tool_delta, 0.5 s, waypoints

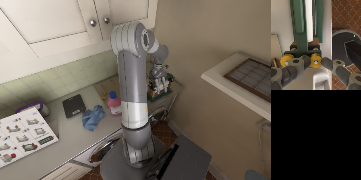R 163 637 617, 1 100 -3, 45 -3 -89, 18, tips 0 -22 175, 30 108 170, 0 20 177, -30 95 176. Base. Head -49 49. Camera 861, 0 76 65, 100 0 0

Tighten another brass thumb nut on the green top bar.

R501500500500500540487t500509497i500501500m500486495r500500500 B500500500 E501500
